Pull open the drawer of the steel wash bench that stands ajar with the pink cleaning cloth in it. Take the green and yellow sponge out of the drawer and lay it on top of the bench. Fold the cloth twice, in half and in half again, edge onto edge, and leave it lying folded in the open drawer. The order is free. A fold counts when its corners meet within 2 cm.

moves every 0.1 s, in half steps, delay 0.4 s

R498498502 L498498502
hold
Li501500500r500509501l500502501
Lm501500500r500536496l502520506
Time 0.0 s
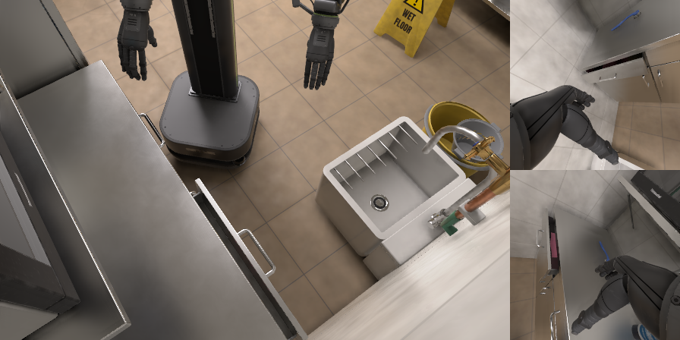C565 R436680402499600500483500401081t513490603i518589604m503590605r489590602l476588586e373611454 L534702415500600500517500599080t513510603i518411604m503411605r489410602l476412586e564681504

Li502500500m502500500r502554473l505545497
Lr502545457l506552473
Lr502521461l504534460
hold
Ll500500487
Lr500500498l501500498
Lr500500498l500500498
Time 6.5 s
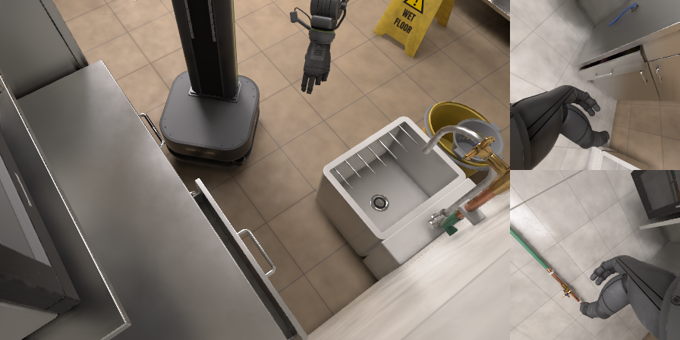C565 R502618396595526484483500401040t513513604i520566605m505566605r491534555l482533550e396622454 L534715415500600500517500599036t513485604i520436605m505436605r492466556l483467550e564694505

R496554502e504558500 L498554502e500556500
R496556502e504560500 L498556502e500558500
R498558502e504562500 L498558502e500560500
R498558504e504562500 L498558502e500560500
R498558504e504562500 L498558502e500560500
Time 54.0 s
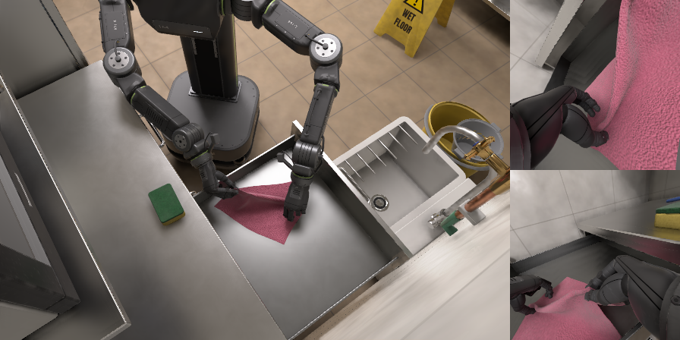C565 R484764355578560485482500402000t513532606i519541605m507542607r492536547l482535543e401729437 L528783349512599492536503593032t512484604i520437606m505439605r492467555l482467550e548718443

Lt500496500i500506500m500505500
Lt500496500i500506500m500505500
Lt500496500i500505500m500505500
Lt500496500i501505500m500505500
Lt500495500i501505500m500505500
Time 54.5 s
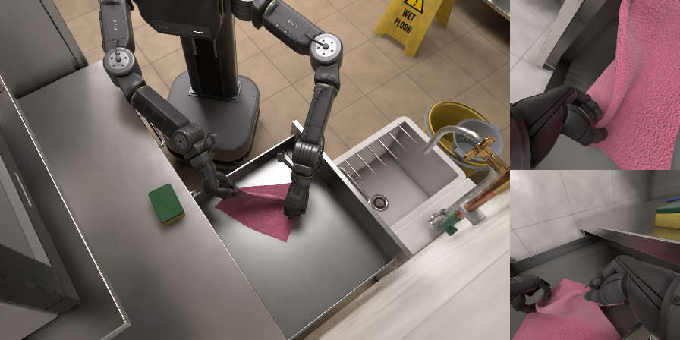C565 R484764355578560485482500402000t513532606i519541605m507542607r492536547l482535543e401729437 L528783349512599492536503593020t512479604i519446606m505447605r492467555l482467550e548718443

Lt500495500i500505500m500506500
Lt500495500i500505500m500506500
L499504502t500495500i500505499m500506499
Lt500495500i500505499
Lt500494500
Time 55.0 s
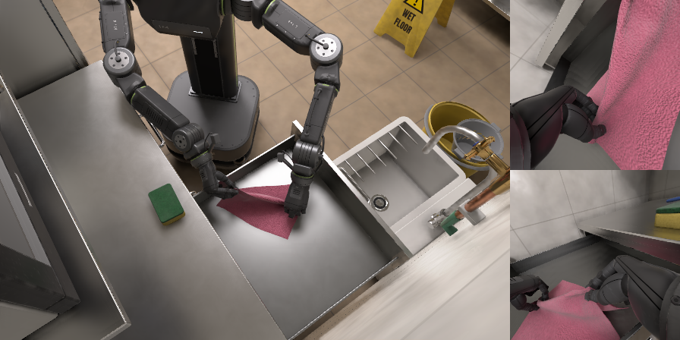C565 R484764355578560485482500402000t513532606i519541605m507542607r492536547l482535543e401729437 L528782349512599492536503593006t512473604i520454605m505454606r492467555l482467550e548718443

Lt501494498i499502499
L501504503t501488496i498505498m499507497r500499499l500500499
Lt502482493i497507497m498510495r500500497l500500498
Lt503480493i497508497
Ll501500498
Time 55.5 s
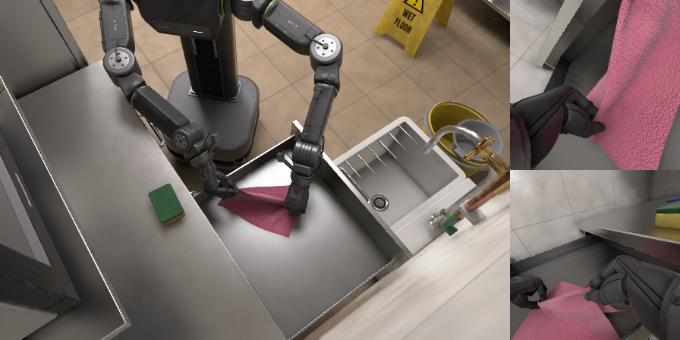C565 R484764355578560485482500402000t513532606i519541605m507542607r492536547l482535543e401729437 L528782349512599493536503593000t512470605i521460605m506459606r492467555l482467550e548718443

Lr500500498l501500498
Lr500500498
Lr500500498l500500498
Lr500500498l500500498
Lr500500498
Lr500499498l500499498
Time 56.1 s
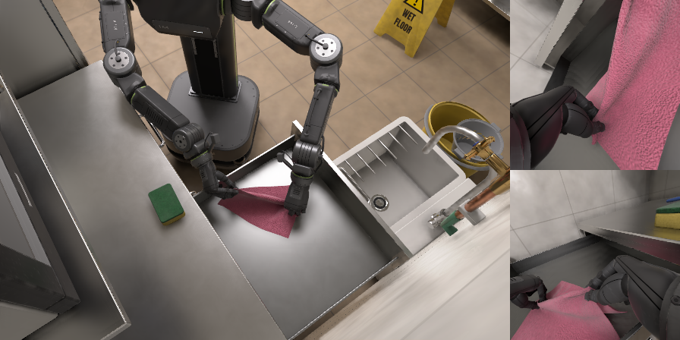C565 R484764355578560485482500402000t513532606i519541605m507542607r492536547l482535543e401729437 L528782349512599493536503593000t512470605i520460605m507460606r492467552l483467547e548718443

L501500503
R498494504 L502484501
R500490504 L504462500r500499499l500499499
R499482506 L507440499498496499500
R500476509499502502500 L509424500498494499500t502485495i498506497m498507496
R500470511 L512416498501490498500t501489497i498504499m498506498r499499499
R502466512500502504500 L514410497500486500500r499499500
R504466517500502504500 L518408499500482500500m498506497l500500501
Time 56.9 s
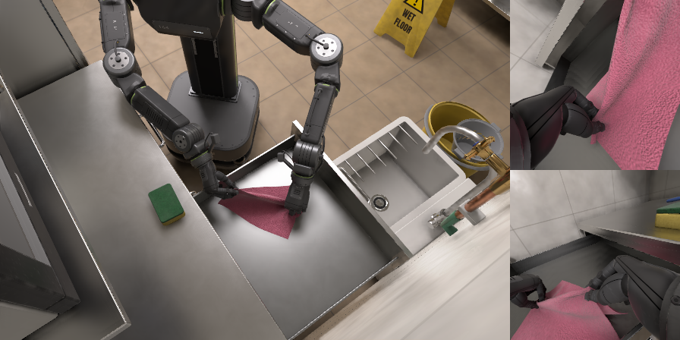C565 R485763355578560486482500402000t513532606i519541605m507542607r492536547l482535543e401729437 L528781349512599493536503593000t512470605i520460605m507460606r492466548l482466544e548718444

R510468528502502505500 L520412509500484500500
R521474553508502508500 L525428528501494498500r500500501
R529480578512502512500 L529448548501506498500
R538488597516502513500 L534468563500512500500
R537492601516502513500 L531484564500516500500t502487496i499505498m499507496
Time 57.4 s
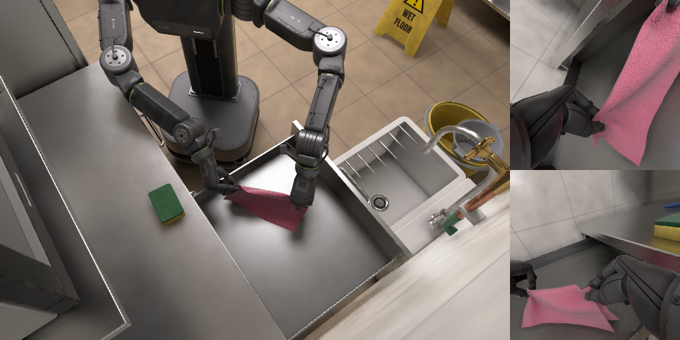C565 R485758356577562485481500402000t513532606i519541605m507542607r492536547l482535543e399725437 L531766348513599493529503596000t512470605i520460605m506460607r491465548l482465543e550713445

R527496577513500510500 L522490549t502486496i498506498r500499499l500500499
R513498545508500506500 Lt502484494i498507497m498508495
Lt502483494m498509495
Lt502484495m499508496r500500499
Lt502490497i498503499m502505498
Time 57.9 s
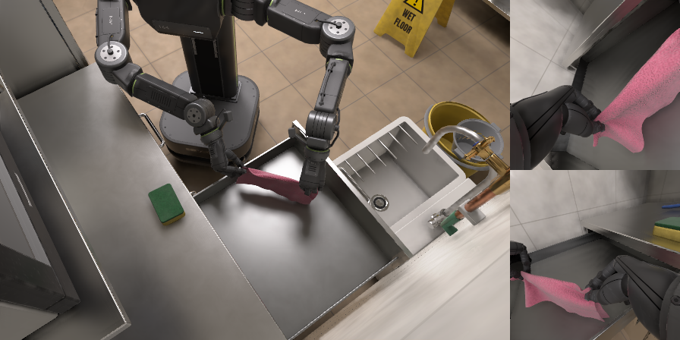C565 R491755370572568488478505403000t513532606i519541605m507542607r492536547l482535543e398721436 L537756356513599493530503595000t512470605i520460605m506460607r491465549l482465544e556712454

hold
L498498504r500500501l501500501
hold
hold
hold
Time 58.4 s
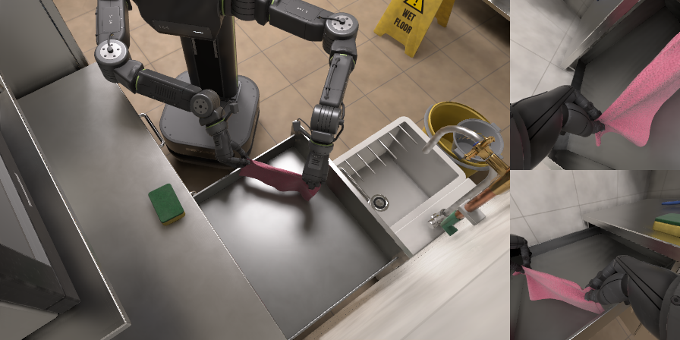C565 R493755375571570490478508403000t513532606i519541605m507542607r492536547l482535543e398720436 L538755359513599493533503594000t512469605i521461604m504461606r491464547l481465543e558712457

hold
hold
hold
hold
hold
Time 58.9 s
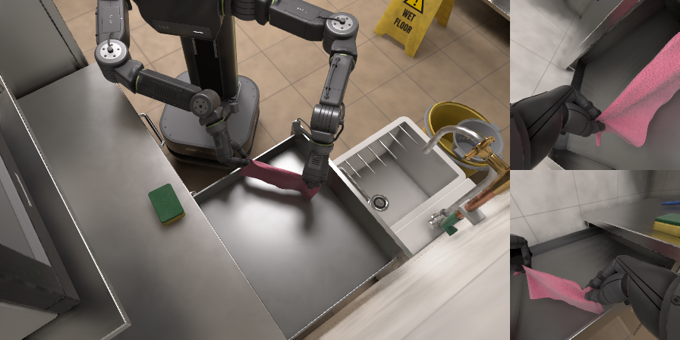C565 R493755375571570490478508403000t513532606i519541605m507542607r492536547l482535543e398720436 L538755359513599493533503594000t512469605i520460605m505461606r491464548l482465544e558712457

R495516491498500499500 L493516491499500497500
R489534480496500498500 L485532478498502495500e483498473
R484542467493500495500 L478542464497502492500e476500461
R482542457492500494500 L472540455496502489500e468496453
R481534454491500492500 L469536452494502489500t501488496i499505498
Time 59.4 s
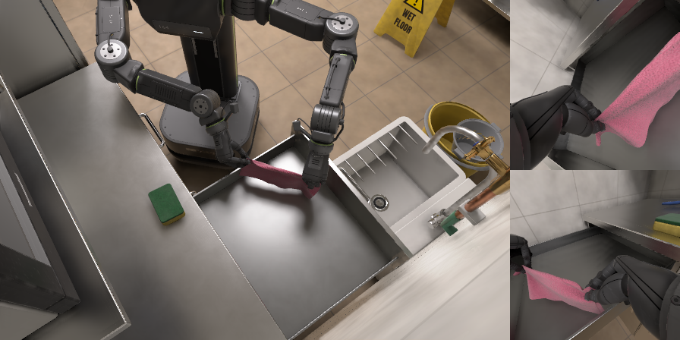C565 R493755375571570490478508403000t513532606i519541605m507542607r492536547l482535543e398720436 L538755359513599493533503594000t512469605i520460605m505461606r491464548l482465544e558712457

R481528454491500492500 L470536450495504491500t501487496i498506498m500506497
R480524456490500493500 L471538450496506494500t501485495m500507496r500500499l500500499
R481522459490500493500 L471540450t501484494i497507497m499508495
R483520464489502495500 L473542451498506499500t502482494
R483520464491502496500 L473544451499506502500t502481493i497508497m497509495r500500499
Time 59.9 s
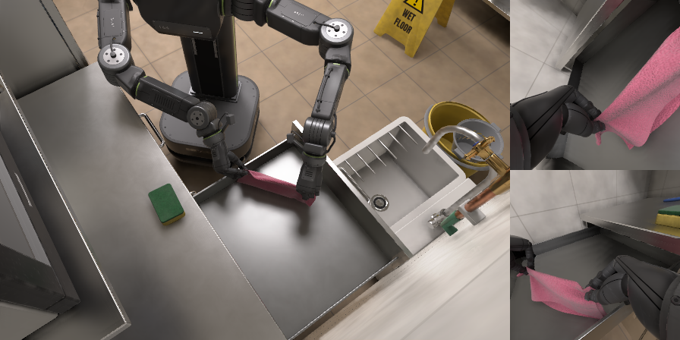C565 R490762369573568488479505402000t513532606i519541605m507542607r492536547l482535543e399725436 L535762352517598491534502594000t512469605i520460605m505461606r491464548l482465544e554712450

R482520466491502496500 L475546452499506502500l500499500
R483520464491500496500 L475544452499506502500
R484518467491500496500 L476544455500506500500
R485516469491500496500 L476540459
R489510480 L481528472498504499500
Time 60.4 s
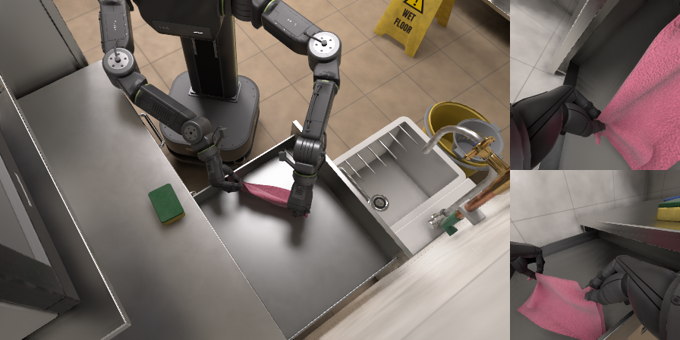C565 R487766360575564484479500402000t513532606i519541605m507542607r492536547l482535543e400729437 L530771342519598490538502593000t513469605i520461605m507461606r492464548l482465543e545715440

R493504491 L489514484
Lt501483494i497507497m498508495
Lt501488496i498505498m498506497
Lt501489497i498504498m499505497
Lr500500501l501501501
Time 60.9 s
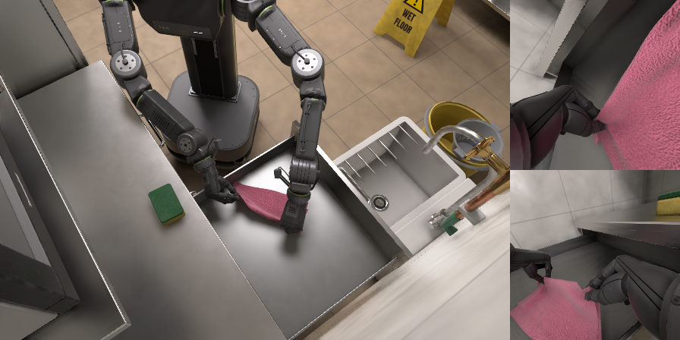C565 R485770353577561481479496402000t513532606i519541605m507542607r492536547l482535543e404732439 L525779333518598490541502591000t513469605i520460605m507461606r492464547l482465543e534721431

hold
hold
hold
hold
hold
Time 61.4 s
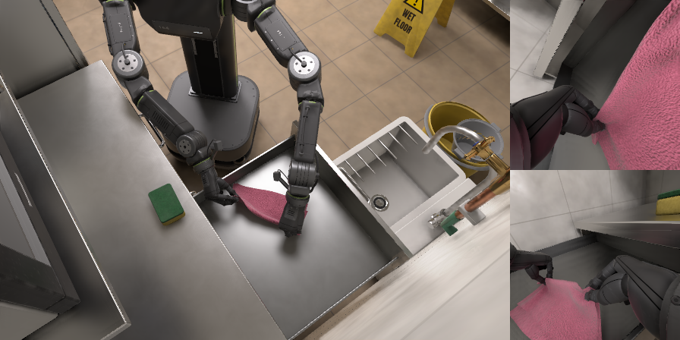C565 R484770352577561480479495402000t513532606i519541605m507542607r492536547l482535543e405733439 L525780332518598489542503591000t513469605i521460605m505460606r492464547l482465543e533722430

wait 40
R500494511 L503486514500498500500
R503490519502500501500 L507474525
R505486524 L511462535500496500500
R506484527504502502500 L514458539m500506497
R506486527504502502500 L515458541501496503500t501488496i498506498m500507496
R506486527506500502500e493496497 L516458539t501486495i497507497m499508496r500500499l500500499e537474531
R506486527506500502500e493498497 L515460541t501485494i497508497m498508495
R506486527506498502500 L515462541501498503500t501483494m498509495l500499499
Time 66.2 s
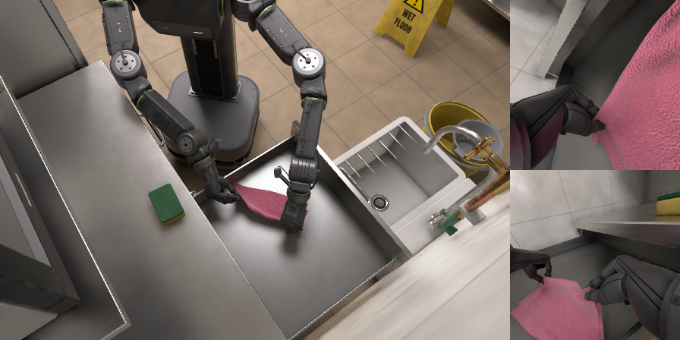C565 R485770354577561480478495402000t513532606i519541605m507541607r492536547l482535543e404732439 L526777334518598489541503591000t513468605i520459605m505460606r492464548l482466544e537720433

R506486527506500502500 L515464541501498503500t502482493i497509496m501509495
R507486525506500502500 L515466541
R509486526506500502500 L515468541503498503500
R509488526506500502500 L515468541t501484494i496507497m501508495
R507488525506500501500 L515472541503498503500t501486495i497506497m501507496
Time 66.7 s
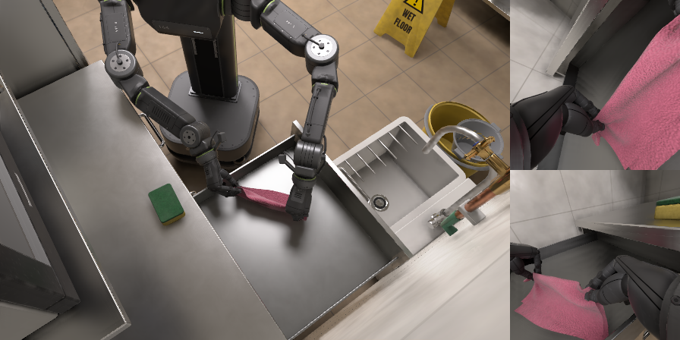C565 R486767358576563482478498402000t513532606i519541605m507542607r492536547l482535543e401731438 L529770342517598489539503592000t512468605i520460605m503461606r492464547l482465543e545715440

R507488525506498501500 L513474541t501488496i497506498m502506497
L509482530502498501500t501489497m503505498
R503494512 L505488519t501491497i498505498m502505497
Lr500500501l500501501
hold
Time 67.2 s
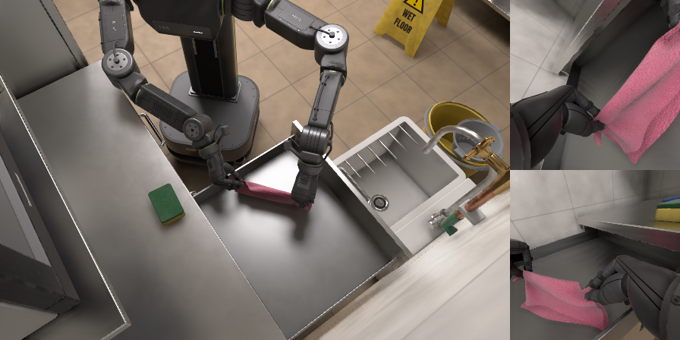C565 R488765363575565484478502403000t513532606i519541605m507542607r492536547l482535543e399730437 L532764349516598490538503593000t512468605i520460605m502461606r492464547l482465543e552713447

R498498504
L499498502
hold
hold
hold
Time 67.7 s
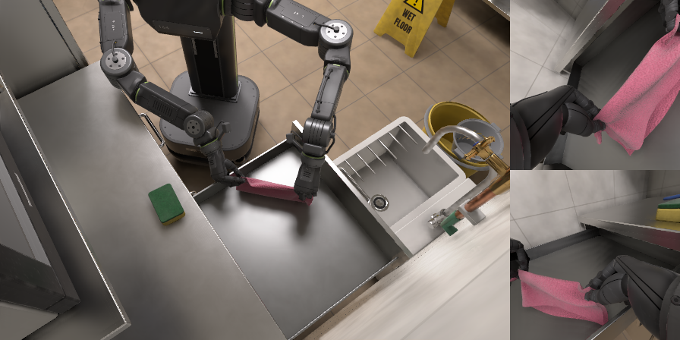C565 R489764365575565486478504402000t513532606i519541605m507542607r492536547l482535543e399729437 L534762353515598491537503593000t514468605i521460605m506460607r492464548l482466544e554713451

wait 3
R497502497498502499500 L498512504
R494508489496502498500 L497526501
R492512483494502498500 L495538496
R491512481493500497500 L493540491e485506478
R489512480 L492538483
R490512478493500497500 L490536478
R490512478 L489534476
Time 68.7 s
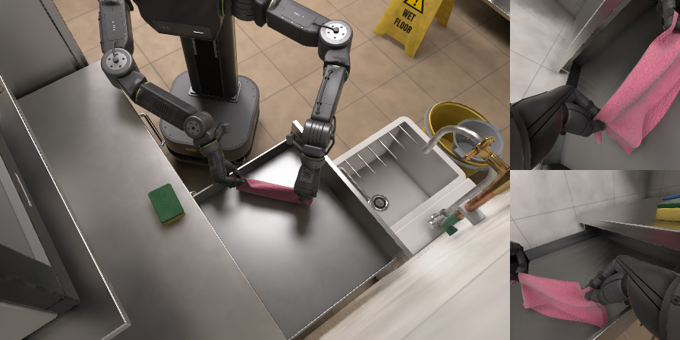C565 R489765364575565485478503403000t513532606i519541605m507542607r492536547l482535543e399729437 L534764353515598491537503593000t514468605i521460605m506460607r492464548l482466544e554713450

R492512479493500497500 L488534473
R492510479493500497500 L488532473
R491510481493500497500 L486532472
R489510480493502497500 L488532473
R490510483 L487530475
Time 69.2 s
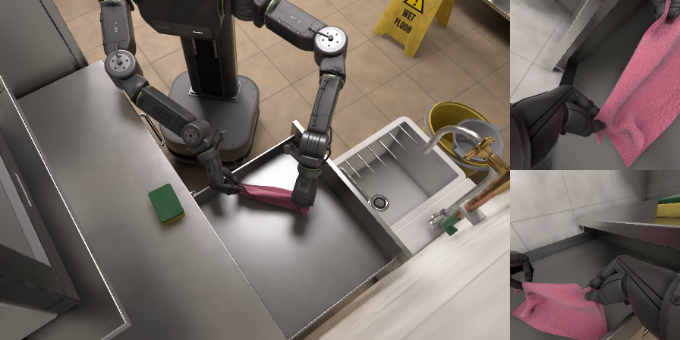C565 R487768359576563482478499402000t513532606i519541605m507542607r492536547l482535543e401732438 L532772349515599492537502593000t514468605i521460605m506460607r492464548l482466544e551715446

R494506489494500498500 L490520483
R496502494 L493510491
R498498499497500501500
R497498503
hold
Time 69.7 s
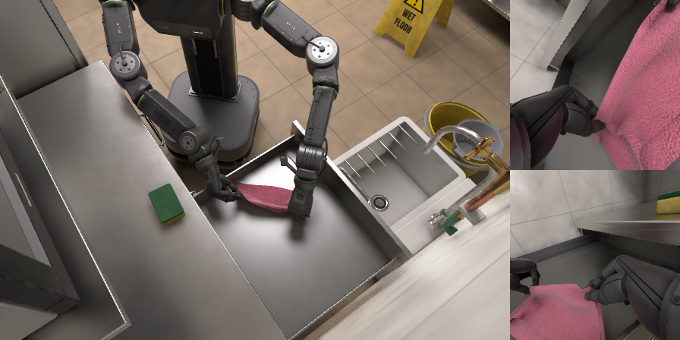C565 R486770354577561480478496403000t513532606i519541605m507541607r492536547l482535543e404734439 L530779343515599492537502593000t514468605i521460605m506460607r492464548l482466544e545718440

hold
hold
hold
hold
hold
